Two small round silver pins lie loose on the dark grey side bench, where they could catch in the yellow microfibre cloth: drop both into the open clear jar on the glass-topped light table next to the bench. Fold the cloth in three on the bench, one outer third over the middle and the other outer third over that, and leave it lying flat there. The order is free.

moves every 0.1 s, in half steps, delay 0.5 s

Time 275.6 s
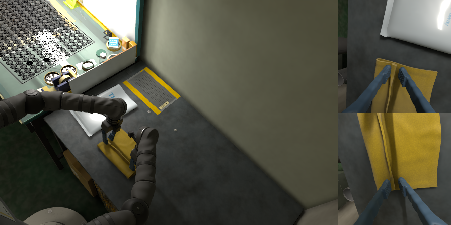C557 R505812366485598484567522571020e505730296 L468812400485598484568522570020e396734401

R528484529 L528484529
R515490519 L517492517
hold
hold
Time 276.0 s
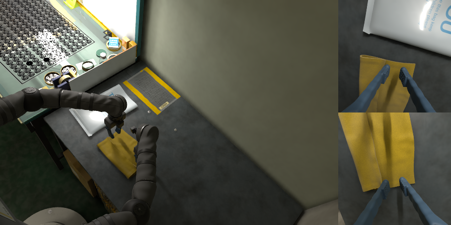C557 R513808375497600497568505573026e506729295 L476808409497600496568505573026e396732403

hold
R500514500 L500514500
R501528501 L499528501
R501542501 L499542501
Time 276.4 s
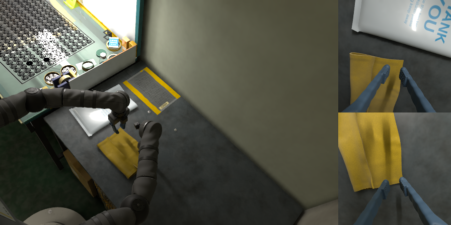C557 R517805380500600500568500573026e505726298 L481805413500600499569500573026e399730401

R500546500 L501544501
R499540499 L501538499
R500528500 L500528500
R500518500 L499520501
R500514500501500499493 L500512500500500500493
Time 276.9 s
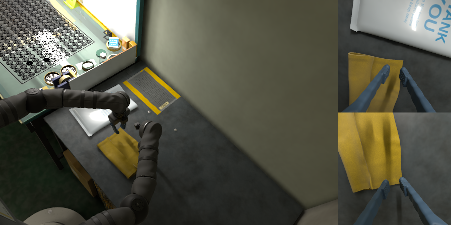C557 R517807380500600500568500573026e504727299 L481807413500600500568500573026e400731400

R499510499 L499508499
R496506496500500500490 L496506496500500500490
R493506493500500500490 L493508493500500500490
R492508491499500501490 L492508491500500500490
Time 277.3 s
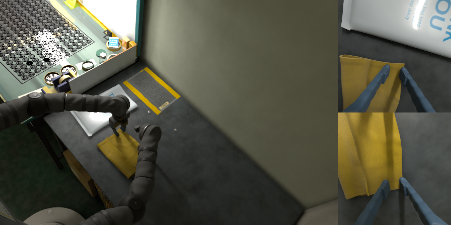C557 R517814380500600500568500573026e502731300 L481814413500600500569500573026e401734398

R493506490500500500492 L492508491500500500492
R495508491499500501493 L492508494500500500492
R496506493500500500495 L493506496500500500495
hold
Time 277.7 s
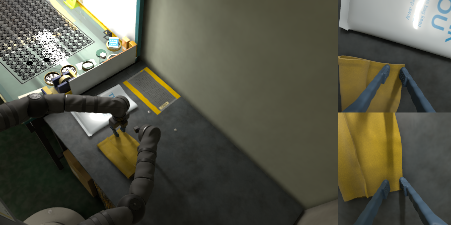C557 R517815380500600500568499573024e502732299 L481815413500600500569500573026e401735398

hold
L499506499
hold
hold
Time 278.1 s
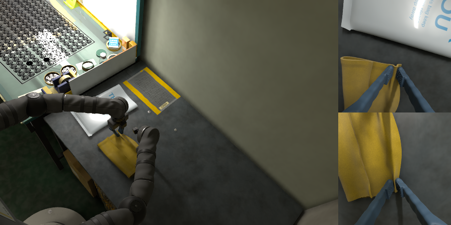C557 R516816378500600500568500573005e503732298 L480816412501600500569500573008e399736399

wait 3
R499494496 L497494497
R497482494501500499500 L496482496501500499500
R496466493504500496500 L492466494504500496500
R493452490507500493500e525486465 L489454491507500496500
R485448484509500492500 L483448483509500492500
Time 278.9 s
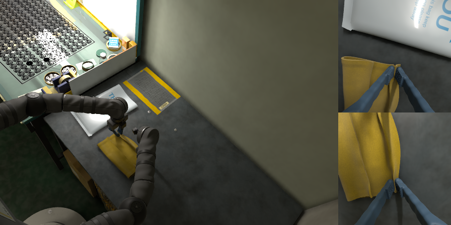C557 R515816378500600501568500573002e504732297 L480816412501600500569500573003e398736399

R475450474512500489500 L478450474512500489500
R467460465515500486500 L467460465515500486500
R462472457516500485500 L460474458516500485500
R457492452517500483500 L457492452517500483500
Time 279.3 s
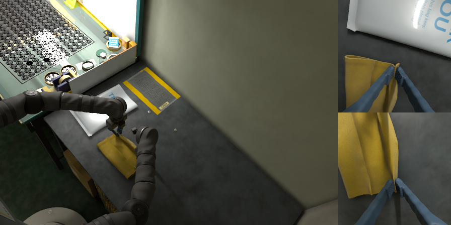C557 R515812377502600502568497573002e505731295 L479812411502600502569497573003e396735401

R456506454519500485500 L456508454517500483500
R461522459516500485500 L460520458516500485500
R468528467515500486500 L468528467513500488500
R477532475510500490500e504512472 L477530475510500490500
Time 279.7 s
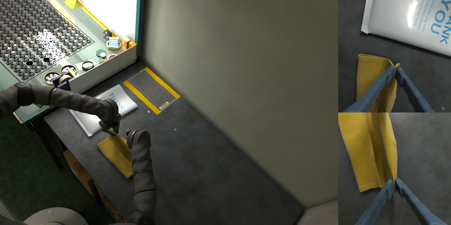C557 R510804372510599510567486572002e511729285 L474804406510599510568486572003e387732409

R483526483507500493517e503504483 L483528483507500493517
R490518490504500496500e503500492 L492518488
Re502500496
hold
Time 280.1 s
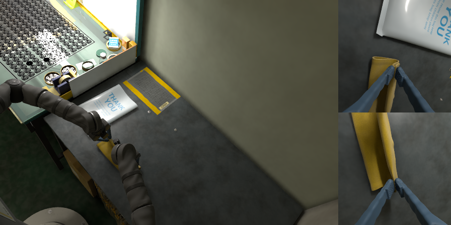C557 R503805365519596520565472570002e515731273 L467805398520596521566471570003e377735413

hold
hold
R499500499499500501500 L500500500
R495500491496500504500 L492500494496500504500
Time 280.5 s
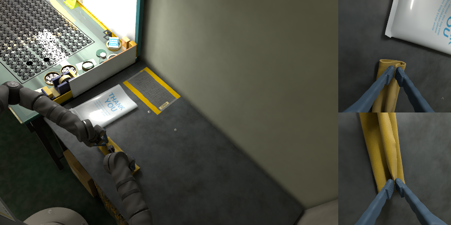C557 R500809362524594525564466569009e515733269 L464809395524594525564466568005e373739413

R488500484491500508500 L485500487491500508500
R482500475487500512500 L476500481485500514500
R478502471483500517500 L472500477483500517500
R475502468478500521500 L470502474478500521500
R475504468477500522500 L471504472477500522500
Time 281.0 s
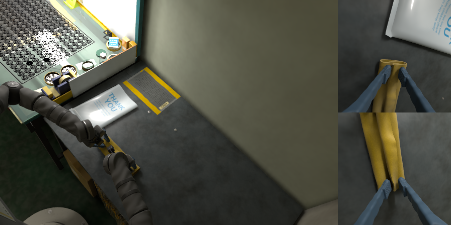C557 R500810361523594524564466569020e515732269 L464810395524594525564466568020e373739413

R479508473478500521500 L475510477478500521500
R485516478481500518500 L481514483481500518500
R489520488485500514500 L489518488485500514500
R493520493488500511500 L493520493488500511500
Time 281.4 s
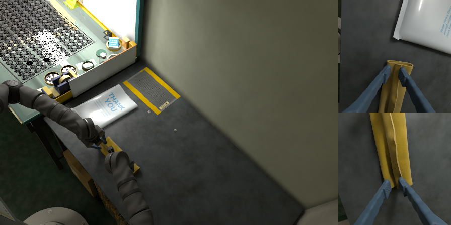C557 R497810357516597517566477571020e515731269 L460810392516597516567477571020e373737413

R497514497 L497516497
hold
R500496500 L500496500
R500482500 L500482500
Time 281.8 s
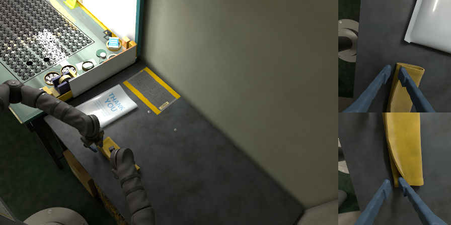C557 R493812352504600504568494573020e515731271 L456811388504600504568495573020e375736413

R500462500 L500464500
R500448500 L500448500
R500442500 L501442501
R501448501 L501448501
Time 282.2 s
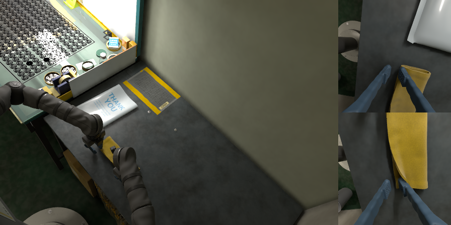C557 R493814352500600500568500573020e514732273 L455814387500600500569500573020e376737412

R501466501 L501466501
L500484500
R500496500
hold
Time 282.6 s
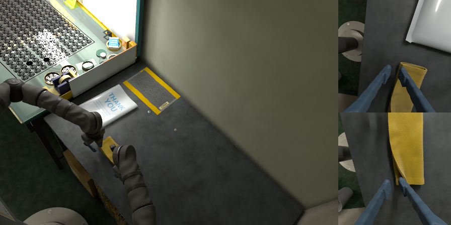C557 R493807352500600501568499573020e515729273 L455807387500600500569500573020e376734413

hold
R514496512503506497500 L504496513502510496500
R531492523507514496500 L509492527504520493500
R550486538514526495500 L516488543507534487500
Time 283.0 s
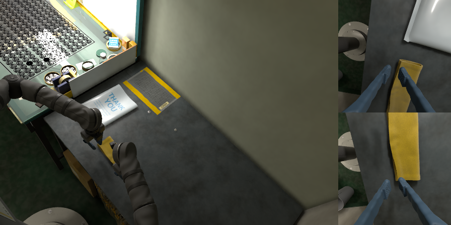C557 R493801352500600500568500573020e517725272 L455801387500600500569500573020e376730415

R564482547520534492500 L524486557512544483500
R579482557523540492500 L535490574515554481500
R586484564526546492510 L546496589519560479515
R592490567527550494500 L556506596522564482500
R594494568527552494527 L561512602526564484532
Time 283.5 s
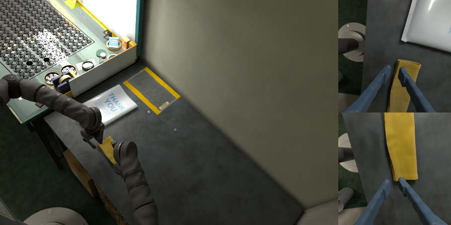C557 R495801354501600502571498571020e517724273 L456801389502600501572498569020e375730415

R596498569528552495500e487532512 L567518602530562485500
R596500569530552497519e484536518 L570518602531560487540
R594502570533552497500 L574514601534558487523
R593504572534552498520 L575510600537558490523
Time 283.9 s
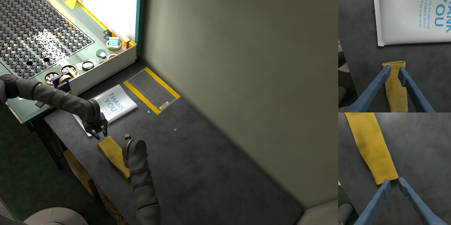C557 R508798363507599514585487551020e516725272 L462799401514599506589485543020e371732416

R590508574535552500500e478526535 L577506598541558491500
R590510574535552500520e476520542 L580502595545556493518
R589510576535552500500e475512552 L582496593548554493500
R586512579538550500522e469510560 L583494587550552497517
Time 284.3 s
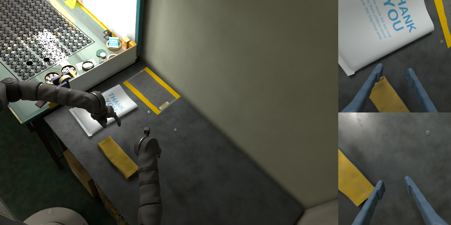C557 R525797375516595526596479519062e514730275 L473802419526596514596473503064e373736414

R584514580538550500500e461506570 L581496583552550500500
R581518580540550498508e451504582 L580500576554548501505
R572524573535550497500e440502593 L572506564554542504500
R558532561533548494500e425500601 L562512551551534507500
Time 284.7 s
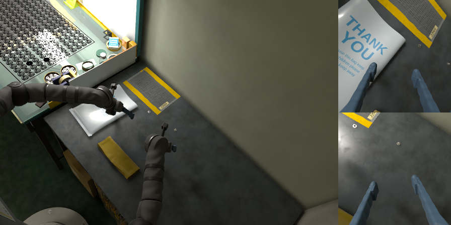C557 R539798387525590536597479488088e511735282 L485803435536591522590472468092e380737411

R540532545524540491500e420500596 L550510538544526508500
R526524530519532491500e419500586 L537506528535518505500
R514512517510520493500 L524502516523510503500
hold
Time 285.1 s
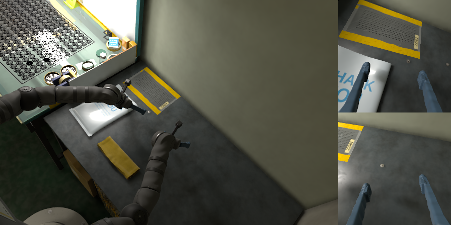C557 R557801402538580546586487450124e504736295 L501803452547581536572489431124e392735404

hold
hold
hold
R501504499501506499500 L498502504501496499500
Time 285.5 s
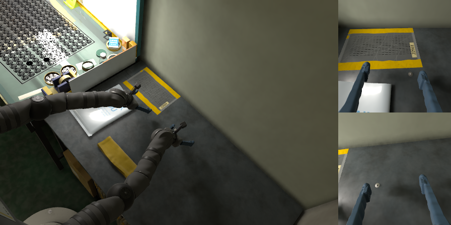C557 R565806411553571546570495429124e491735311 L510805459551572547557512419124e405735394

R504506496503512497500 L496504510501490499500
R509508495506514492500e471506519 L493508513503482497500
R514508495509512486500e473514515 L490510515504478496500
R516510496512510483500e470522512 L491512514507480493500
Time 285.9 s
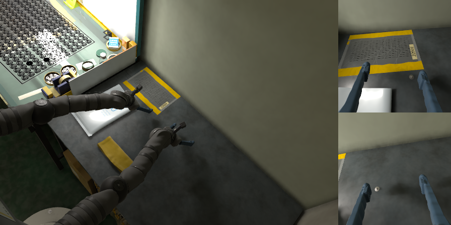C557 R566807412556570545567495426124e486735316 L512805460551570550556517419124e408735391

R514510500513506482500e474526505 L493512515509484492500
R510510502513502482500e484528498 L496512510509490492500e509514480
R507510502510498485500e492526491 L500512506509496492500e500514492
R503512500509498489500e490524493 L500512503e493514501
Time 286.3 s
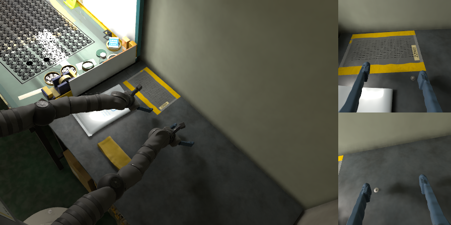C557 R567807411559568543563495422124e483735318 L511805462549569553560517422124e410735388

R499512499507500490500e489522497 L499512501504500496500e493512504
R497510497e492516497 L497510500e491508505
R497510497e499510496 L496510498
Re503504494
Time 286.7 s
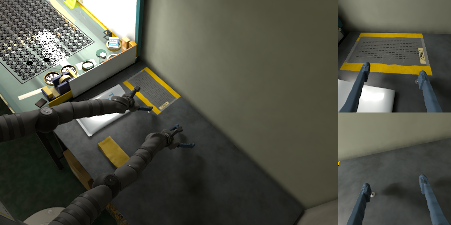C557 R569809411568558546559495419124e479739319 L510807464547564561569517429124e413736382

L497508497499500501500
R497508497497502503500 L497508497498500504500e510500488
R496508496494502506500 L497508497497502506500e510498488
R496508493493504507500e500494503 L497508497498504507500e507498490
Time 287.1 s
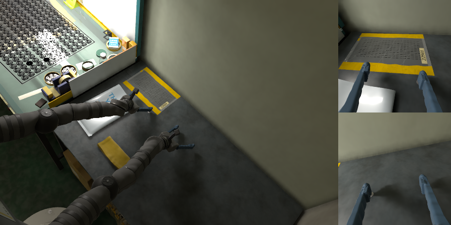C557 R569811411571551548559495419124e478743318 L510809464548561563569517430124e412738382

R495508491491504508500e491494508 L494508497498504507500e504498496
R493508490490506510500e494492508 L494508497497504508500e501496501
R492508488490506510500e506488503 L493508496496506510500e497496506
R490508487488506511500e517484495 L492508497496506510500e498494507
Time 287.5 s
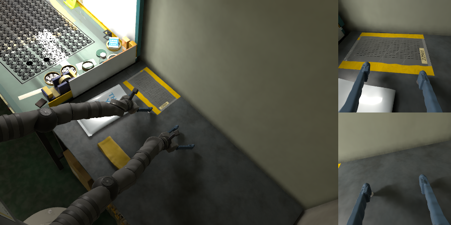C557 R569811411571551549558496419124e478743318 L509810464549561562570515430124e412739383

R489510486490508512500e524480494 L492508497496506510500e498494507
R485510481488508514500e528476492 L490508493494508511500e491494517
R484510480488510517500e523474495 L489508491494508511500e481496526
R481510474485510519500 L487508493494508511500
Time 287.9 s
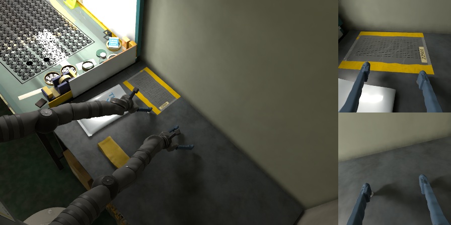C557 R569811410570556545556497417124e478741319 L509810464548564560568516429124e413738382

R478510471484512521500 L492508494494506508500
R481508474485510519500 L493506496
R483508483487508515500 L497500497
R489504488e478500515 L497488500501502504500
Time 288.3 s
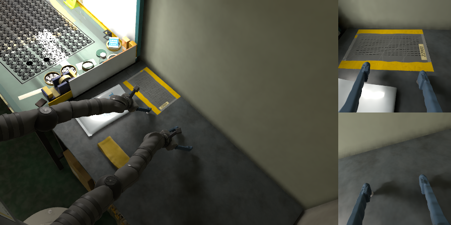C557 R567812408567563539552497415124e482739318 L508810463547568556565516426123e412737384

R492500494 L500476497501502504469
R496488496 L506464492
R497476500497500500466 L512462483500500500460
R494462508 L519474476496500496460
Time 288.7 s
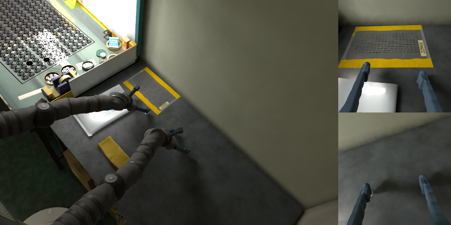C557 R564812404562573529547496412124e484734318 L507810462546572552562515423123e409736388

R488460519500498500460 L526490467493500490460
R482472531504488499460 L529506461490500487460
R478488540506476497460 L531512460489502486460
R475498543509468497466 L528514463490502487460
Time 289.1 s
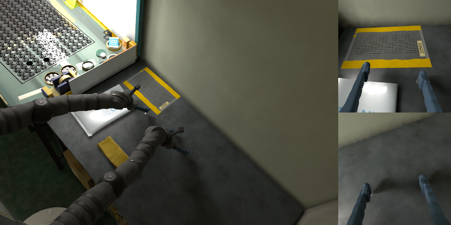C557 R563812403559576526545495411124e484733318 L507807462545573552561517423124e406734392

R475502546510464496465 L526512467492502488460
R475506543510466496500 L522510471493500490460
R479506539510470496490 L518506478495500491478
R482504533509474497500 L509504489
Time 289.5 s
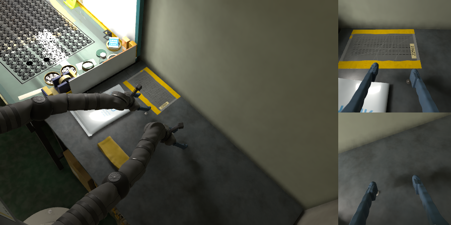C557 R561806405559576527547495412083e488728317 L511804457548572550562511423084e405734394

R488504525506480497500 L504502496
R493502515504488499500
hold
hold
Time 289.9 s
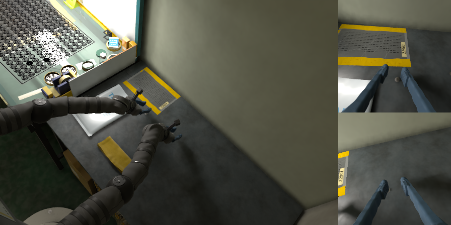C557 R557806413554573542563498423033e492728314 L516806450554571545562503422032e406736392

hold
R500510500 L500510500
R500520500500498500500 L500520500
R499530501 L501528499501502499500
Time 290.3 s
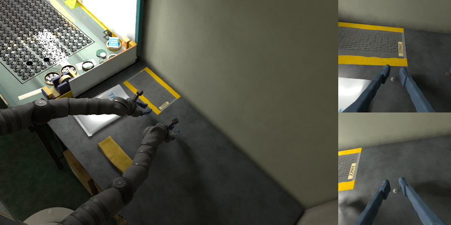C557 R554807418549570552573500431024e492730313 L517806449556570544562500422024e406736391

R499532501 L501530499
R499528501 L500526500
R500522500 L500522500
R501516499 L500516500
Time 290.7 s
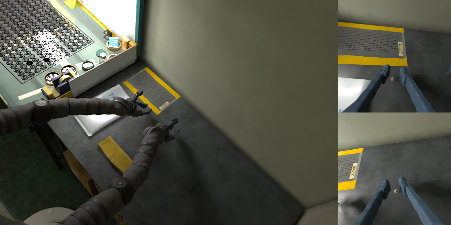C557 R554807418549570552573500432024e492731313 L517807449556570544562500422024e406736391

R500512500500500500485 L500512500500500500485
L500508500
R500506500 L500506500
hold
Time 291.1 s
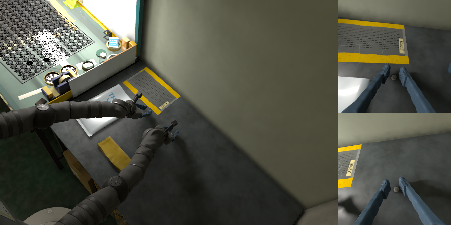C557 R554812419548570553574500433024e486735316 L517812449556570544562500421024e409739387

hold
hold
R499504501500500500495 L500504500500500500495
hold
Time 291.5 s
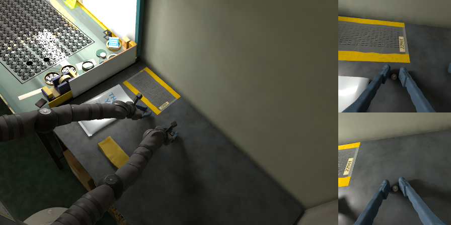C557 R554814418548570553574500433024e482737318 L517814449557570544561500421024e411739383

hold
hold
hold
hold
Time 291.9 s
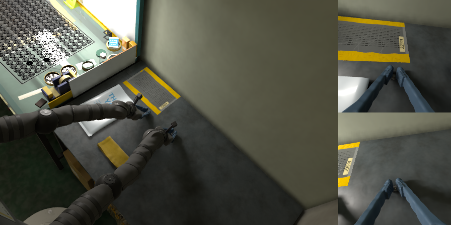C557 R554814418548570553574500433008e481738319 L517814449557570544561500421008e412739382

R497498500499496501500 L497490500496504498500
R494490500498490504500 L496472501493510498500
R493476498497484506500 L494448506494518494500e428484590
R489464497497482506500 L487432507499524490500
R479466492496478507500 L466426519503524492500
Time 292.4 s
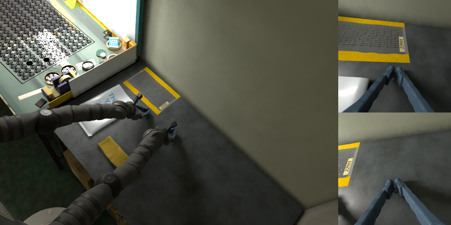C557 R554814419548570553574500432003e481738319 L517814449557570544561500421003e412739382

R465470489493476507500 L442420535503520494500
R455480485491476508500 L425418546503516497500
R450488482490478510500 L419418552501512499500
R447494482488480508500 L415422553
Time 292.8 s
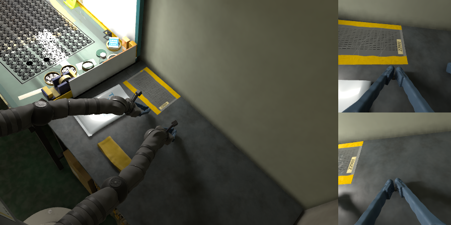C557 R553812419544571555578500437003e487735315 L517808449561569539556497417003e406738391

R447496482488480508500 L417422554501504501500
R447500482487482507500 L415422556503500503500
R451504483487484507500 L415422556
R458518485486488505500 L416422557500496503500
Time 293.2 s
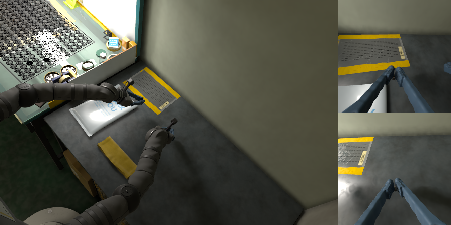C557 R547807417534575557585501448003e497729307 L507795455567566533546497411003e388733408

R468532489484494504500 L414426557500494503500
R479536492486500502500 L412434559500492503500
R490532496489504503500 L408444563498490504500
R496522498 L405456565497488506500
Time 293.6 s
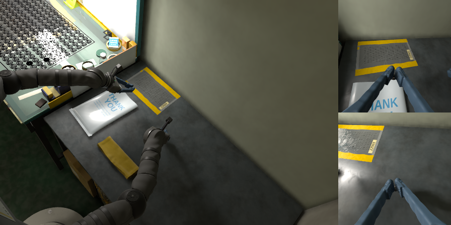C557 R538807414524580555591501458003e502726302 L492781465567567533545499411003e371727418

R500518500 L401470567496484507500e442470508
R500512500 L396484568494482506500e446474507
R500510500 L396492571493480507500
L396498571493478507500
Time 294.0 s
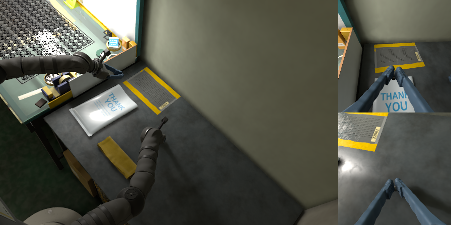C557 R532812412520585548592500461003e501726304 L477769475565567536548500413003e358720423

R500506500500500500518 L395500572493478507500
L396506571490476507500
L401518567490476507500
L422546552488478511500
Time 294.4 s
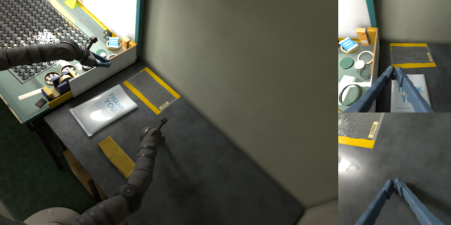C557 R532814412520586547592500460003e499728306 L459763488559571540557500418003e347715424

L447574537488482514500
L474582519490488515500
L488574508491490514500
L494558503494494511500
